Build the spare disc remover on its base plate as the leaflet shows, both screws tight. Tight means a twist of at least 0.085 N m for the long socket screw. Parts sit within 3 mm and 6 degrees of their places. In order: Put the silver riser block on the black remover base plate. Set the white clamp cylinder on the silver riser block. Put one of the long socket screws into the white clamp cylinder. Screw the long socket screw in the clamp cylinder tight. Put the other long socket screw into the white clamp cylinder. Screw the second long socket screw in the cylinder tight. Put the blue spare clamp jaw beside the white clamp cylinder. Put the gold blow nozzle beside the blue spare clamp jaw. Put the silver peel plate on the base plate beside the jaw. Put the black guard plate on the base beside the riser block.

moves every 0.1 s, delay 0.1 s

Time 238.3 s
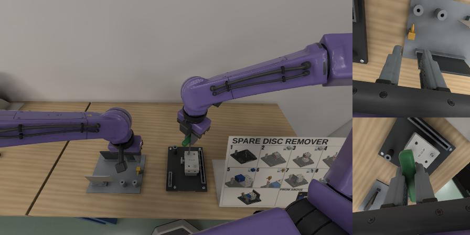C549 R515619323501600500572499431017e586526297 L461635311500600502400500502032e399543268

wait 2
R500501500
R500502500
R500503500
R500503500
R500503500
hold
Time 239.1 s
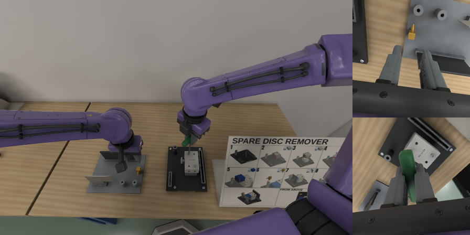C549 R515620323501600500572499431017e585527297 L461635311500600502400500502032e399543268

R500502500
R500502500
R500503500
hold
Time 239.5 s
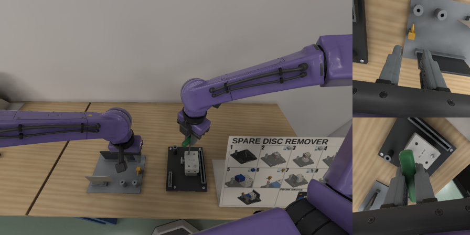C549 R515620323501600500572499431017e585527297 L461635311500600502400500502032e399543268

hold
R500502500
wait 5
R500499501
R500498501
R500497501
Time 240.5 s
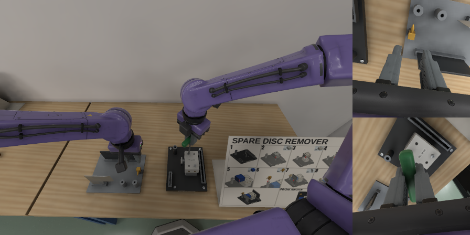C549 R515620323501600500572499431017e585527297 L461635311500600502400500502032e399543268

R500496500
R500496500
hold
hold
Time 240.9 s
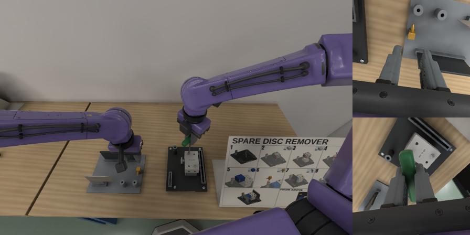C549 R515619323501600500572499431017e585526297 L461635311500600502400500502032e399543268

hold
R500500500500490500500
R499499499500473500500
R500499499500456501500
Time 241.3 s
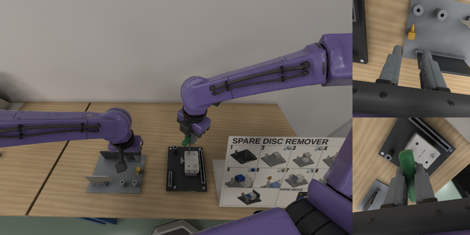C549 R515619323501600500579499438017e586527297 L461635311500600502400500502032e399543268

R501499499501448501500
R501500499501445501500e516524512
R500500499501445500500
R500500500500445500500
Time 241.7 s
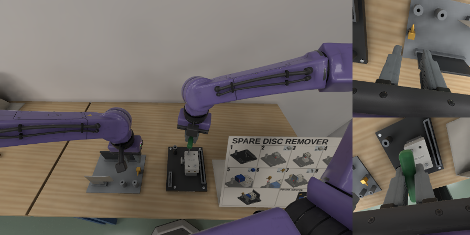C549 R515619323500600501600500497017e592535301 L460635311500600502400500502032e399543268

R500500500500445500500e511523511
R500500500500445500500
R500500500500444500500
R500500500500445500500
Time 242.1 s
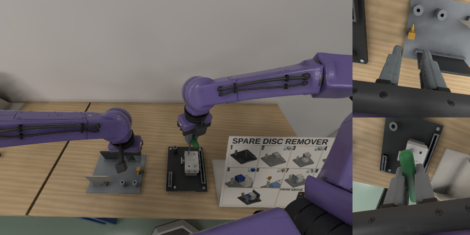C549 R515619323499600501582500558017e595542305 L461635311500600502400500502032e399543268

R500500500500445500500e506520508
R499500499501445500500
R499500499501444500500
R500499500500444500500
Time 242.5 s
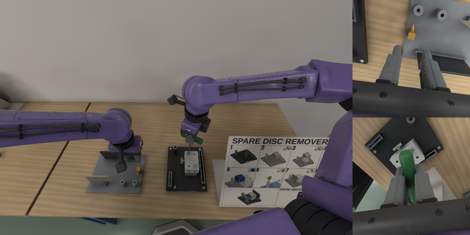C549 R514619323499600501530499596017e597548307 L461635311500600502400500502032e399543268

R501499499500444500500
R500499499500455500500e502514505
R500500499500472500500
hold
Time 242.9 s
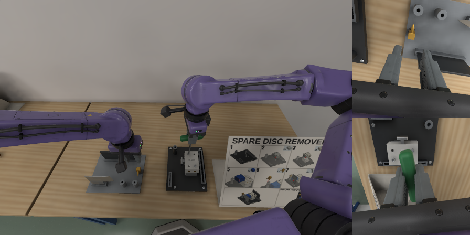C549 R514619323498600500475499597017e598553309 L461635311500600502400500502032e399543268

hold
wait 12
R499500499
hold
hold
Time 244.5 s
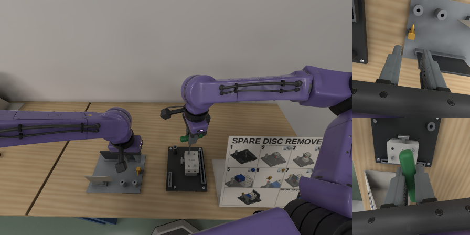C549 R514619322498600500473499596017e598553309 L461635311500600502400500502032e399543268

hold
R500500500
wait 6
R500501500
R500502500
R500503500
R500503499
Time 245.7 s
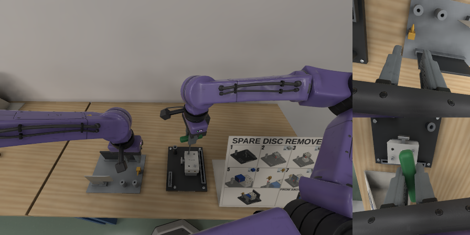C549 R514619322498600500473499596017e598553309 L461635311500600502400500502032e399543268

R500503499
R500503500
R500503500
R500503500
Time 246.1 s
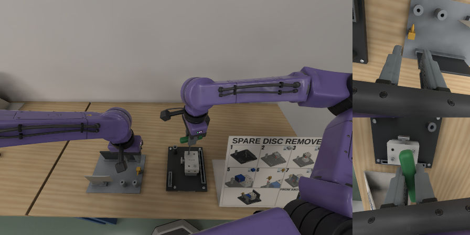C549 R514620322499600500473499596017e598553309 L461635311500600502400500502032e399543268

hold
hold
hold
R500502500
hold
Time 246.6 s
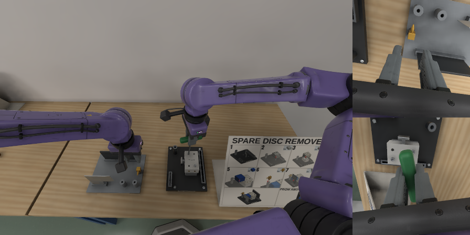C549 R514620322499600500473499596017e597553310 L461635311500600502400500502032e399543268

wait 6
R500501500
hold
R500500500
R500499500
hold
R501499499
hold
hold
hold
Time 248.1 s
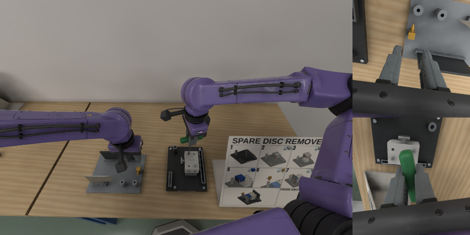C549 R514620322498600500473499596017e598553309 L461635311500600502400500502032e399543268

hold
R500501500
hold
R500502500
R499503500
R499503500500501500500
R499503500500505500500
R499502500500509500500
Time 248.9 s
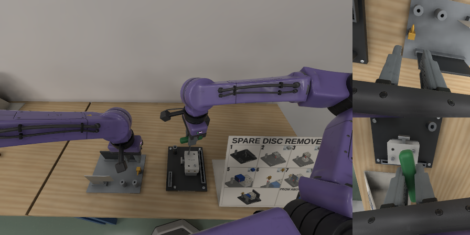C549 R514620322499600501474499597017e597553310 L461635311500600502400500502032e399543268

R501502500500512501500
R501502500500512501500
R501502500500512501500
R500502499500512500500
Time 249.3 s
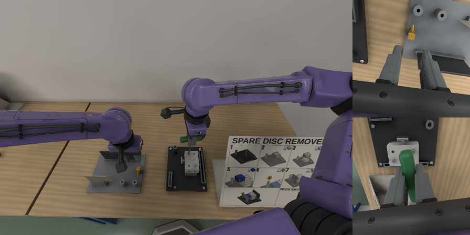C549 R514620322498600501487499599017e598552309 L461635311500600502400500502032e399543268

R499502499500512499500
R499502500499512499500
R500502500499512500500
R500502501499512500500
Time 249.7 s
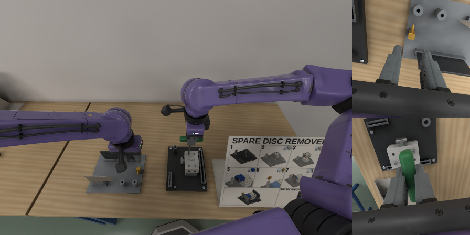C549 R514620322499600501501499600017e597551309 L461635311500600502400500502032e399543268

R500502500500512500500
R501502500500510500500
hold
R501501500
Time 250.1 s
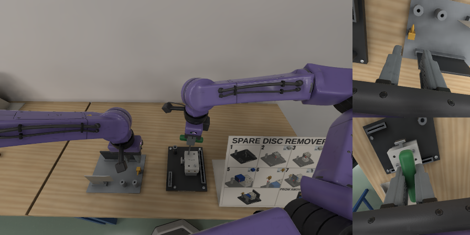C549 R514620323498600501513499599017e597550308 L461635311500600502400500502032e399543268

hold
R500500500
hold
R499499500
hold
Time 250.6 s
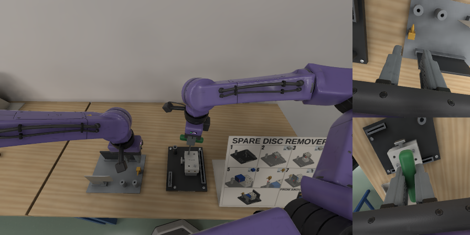C549 R514620322499600501513499599017e597550308 L461635311500600502400500502032e399543268

hold
R499500499
hold
hold
R500500500
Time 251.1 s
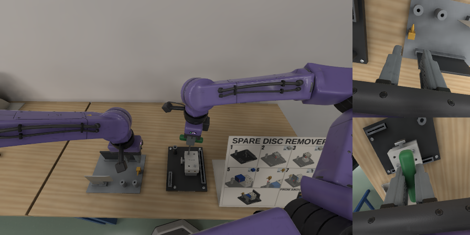C549 R514620322499600501514499599017e597549308 L461635311500600502400500502032e399543268

R500501500
R500502500
R500503500
R500503500500498500500
R500503500500495500500
R500503500500491500500
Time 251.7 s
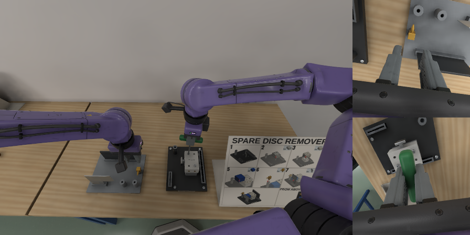C549 R513620323499600501512499599017e597549308 L461635311500600502400500502032e399543268

R500502500500489500500
R500502500500488500500
R500502500500488500500
R500502500500488500500
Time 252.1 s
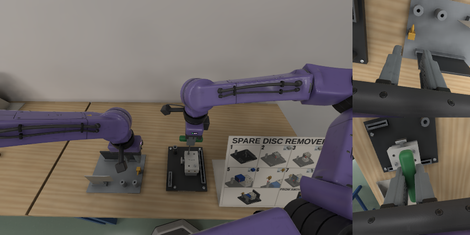C549 R513620322499600501500499600017e597550308 L461635311500600502400500502032e399543268

R500502501499488500500
R500502501499488500500
R500502501499488500500
R500502500500488500500
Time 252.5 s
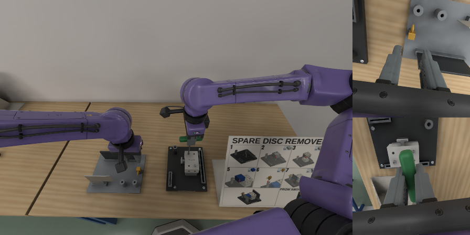C549 R513620322499600500485500599017e597551309 L461635311500600502400500502032e399543268

R500502500500488500500
R500502500500490500500
hold
R501501500500497500500
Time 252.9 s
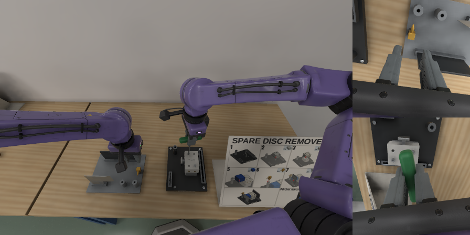C549 R513620322499600500473499596017e597552309 L461635311500600502400500502032e399543268

hold
R500500500
R500499501
R500499501500500500500
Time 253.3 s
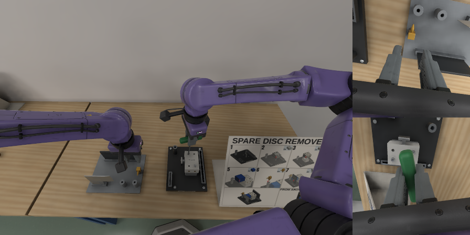C549 R513620322499600500472499596017e597552309 L461635311500600502400500502032e399543268

hold
R500500501
hold
hold
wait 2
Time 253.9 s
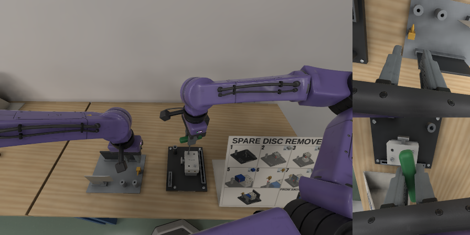C549 R513620323498600500472499596017e597552309 L461635311500600502400500502032e399543268

R500501500
R500502499
R500503499
R500503499500502500500
R500503500499506500500
R500502500499509500500
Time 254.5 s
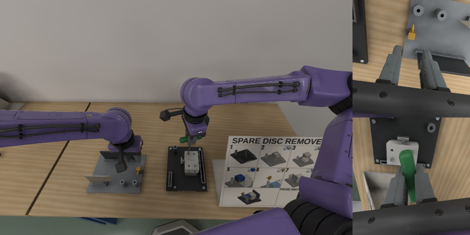C549 R513620323498600501473499596017e597552309 L461635311500600502400500502032e399543268

R500502500499511500500
R500503499500512500500
R500502500500512500500
R500502500500512500500
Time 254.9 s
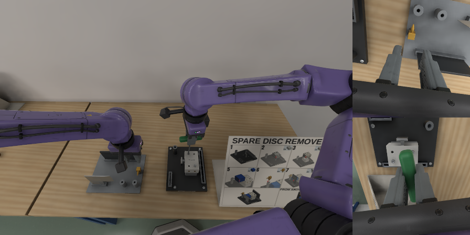C549 R513620323499600501486499599017e597551309 L461635311500600502400500502032e399543268

R500502501499512500500
R500503500500512500500
R500502500500513500500
R500502500500512500500
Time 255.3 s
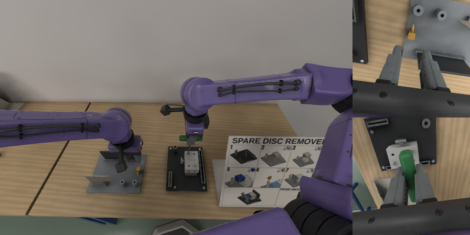C549 R513620323499600501499499600017e597550308 L461635311500600502400500502032e399543268

R500502499500512500500
R500502499500510500500
hold
R500501500
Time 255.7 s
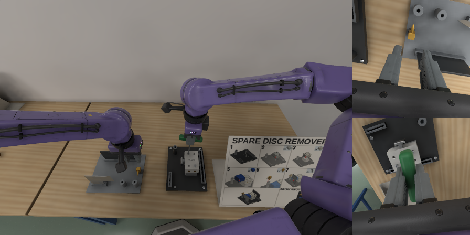C549 R513620323499600501511499599017e596548308 L461635311500600502400500502032e399543268

R500501501499501500500
R500500501
hold
R501500499
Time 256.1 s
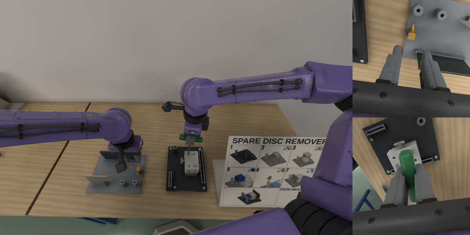C549 R513620323499600501514499599017e596548308 L461635311500600502400500502032e399543268

hold
R501499499
hold
hold
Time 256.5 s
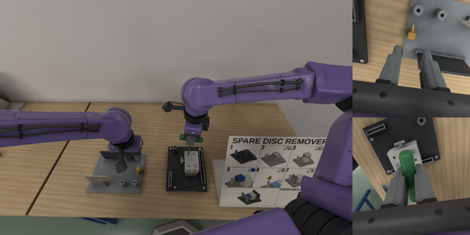C549 R514620323499600501514500599017e596548308 L461635311500600502400500502032e399543268

hold
R500500500
R500501500
R500503500
R500503501
R500503501500498500500
R500503501500494500500
R500503501500491500500
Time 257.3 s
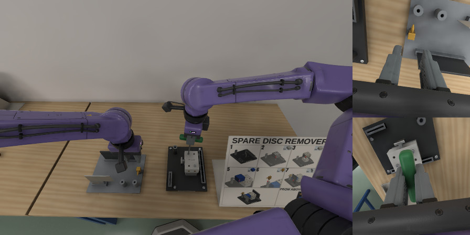C549 R514620323499600501512500599017e596548308 L461635311500600502400500502032e399543268

R500503500500489500500
R500502500500488500500
R500502500500488500500
R500502500500488500500
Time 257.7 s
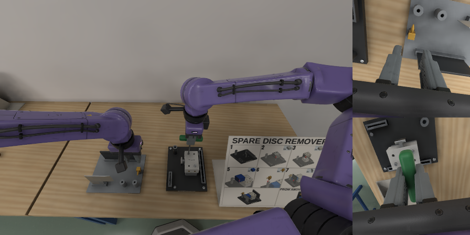C549 R513620323499600501499499600017e596549308 L461635311500600502400500502032e399543268

R500502500500488500500
R501502500500487501500
R501503500500487501500
R500502500500488500500
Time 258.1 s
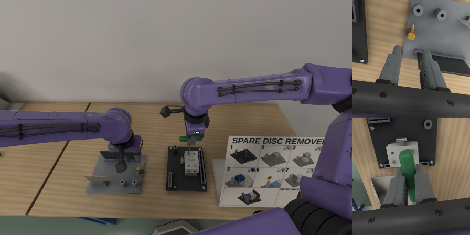C549 R514620323498600500484499599017e597551309 L461635311500600502400500502032e399543268

R501502500500488500500
R500502500500490499500
hold
R500501500
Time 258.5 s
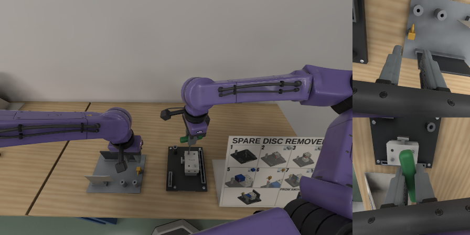C549 R514620323498600500473499596017e597551309 L461635311500600502400500502032e399543268

R500501500500499500500
R501500500
hold
R501499500
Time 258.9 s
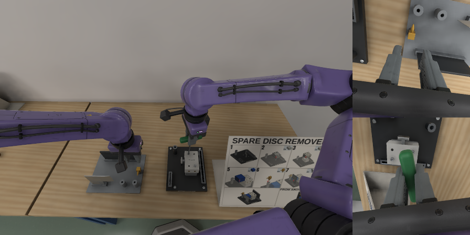C549 R514620323498600500472499596017e597551309 L461635311500600502400500502032e399543268

R502499500
hold
R501500500
hold
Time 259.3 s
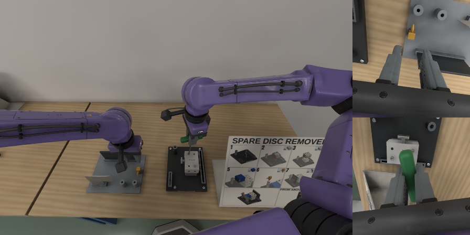C549 R514620323498600500472499596017e598551308 L461635311500600502400500502032e399543268

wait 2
R500501500
R500502500
R499503500
R499503500500502500500
R499503500500506500500
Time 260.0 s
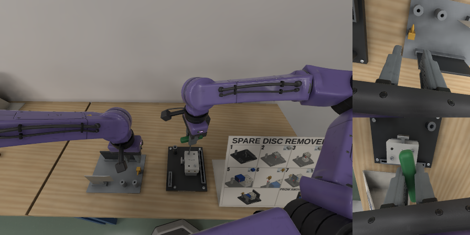C549 R514620323499600501472499596017e597551309 L460635311500600502400500502032e399543268

R499503500500510500500
R501502500500512501500
R501502500500512501500
R501502500500512501500
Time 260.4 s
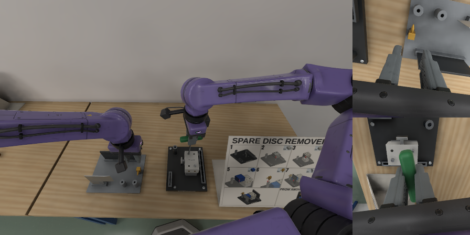C549 R514620323498600501484499599017e598550308 L461635311500600502400500502032e399543268

R500503501499512500500
R500503501499512500500
R500502499500512500500
R500502499500512500500
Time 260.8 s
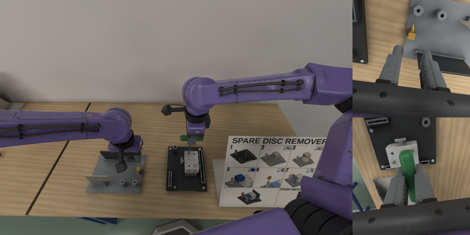C549 R514620323498600500498499600017e597549308 L461635311500600502400500502032e399543268

R500502499500512500500
R501503500499512500500
R500502499500510500500
hold
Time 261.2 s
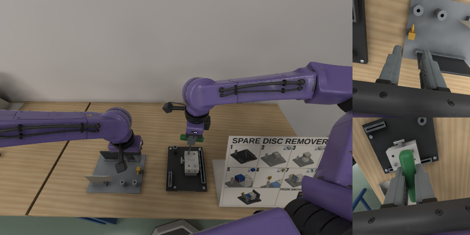C549 R514620323498600501512499599017e597548307 L461635311500600502400500502032e399543268

hold
R501501500
R501500500
R501500499
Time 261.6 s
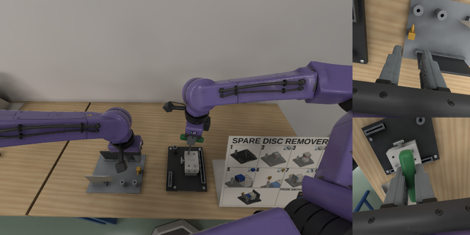C549 R514620323498600501514499599017e597548307 L461635311500600502400500502032e399543268

R500500498
hold
R500500498
hold
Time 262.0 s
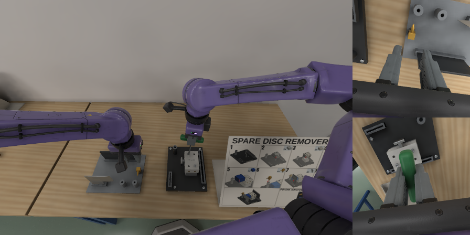C549 R514620322498600501514499599017e597547307 L461635311500600502400500502032e399543268

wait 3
R500501500
hold
R500502500
R500503501499498500500
R500503501499494500500
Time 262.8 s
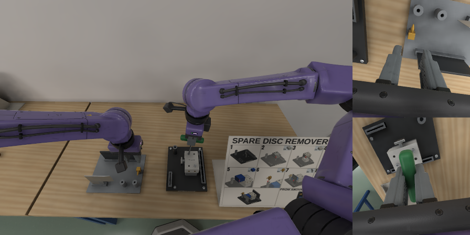C549 R514620322498600501513499599017e597548307 L461635311500600502400500502032e399543268

R500502500500491500500
R500502500500489500500
R500502500500488500500
R500502500500488500500
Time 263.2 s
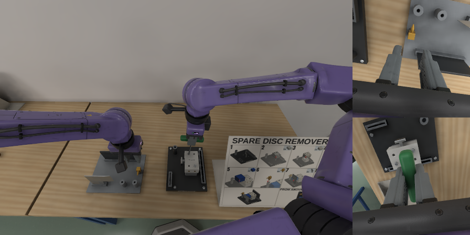C549 R514620323498600501502499600017e597548307 L461635311500600502400500502032e399543268

R500502500500488500500
R500502500500488500500
R500502500500488500500
R500502500500488500500
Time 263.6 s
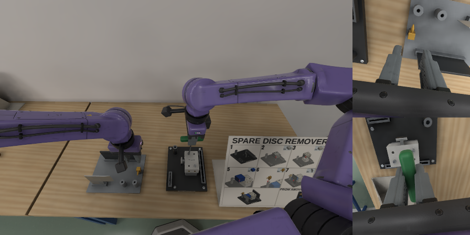C549 R514620322498600501488499599017e597549308 L461635311500600502400500502032e399543268

R500502499500488500500
R500502499500488500500
R500502499500490500500
hold
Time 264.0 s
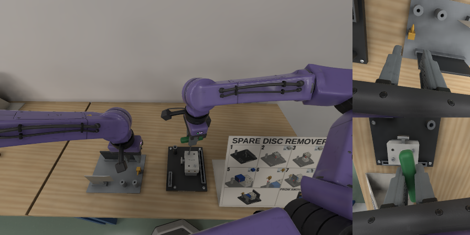C549 R514620322498600501475499597017e598550308 L461635311500600502400500502032e399543268

R500501500
hold
R499500500
R499499499
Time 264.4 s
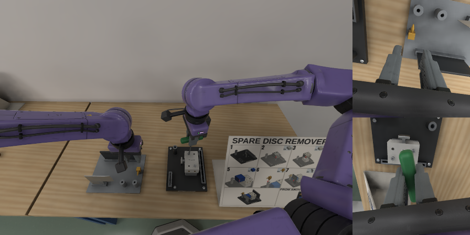C549 R514620322498600501473499596017e598550308 L461635311500600502400500502032e399543268

hold
R499499498
hold
hold
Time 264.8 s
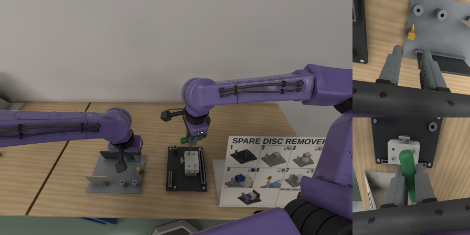C549 R514620322498600500473499596017e597550308 L461635311500600502400500502032e399543268

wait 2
R500501500
R500502500
R500503500
R500503500
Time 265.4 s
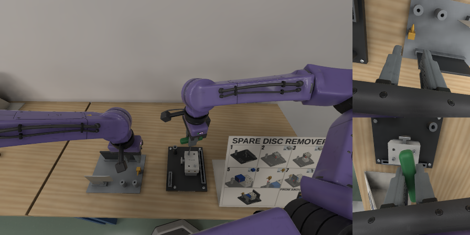C549 R514620322498600500473499596017e597550308 L461635311500600502400500502032e399543268

R500503500500501500500
R500502500500505500500
R500502500500509500500
R500503500500512500500
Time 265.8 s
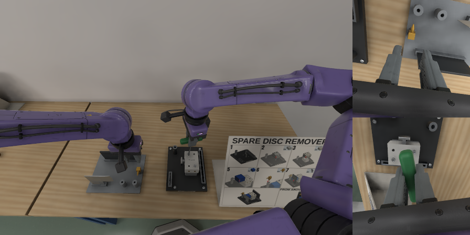C549 R514621322498600501477499597017e597550308 L461635311500600502400500502032e399543268

R500502500500512500500
R500499500500512500500
R500499500500512500500
R500497500500512500500
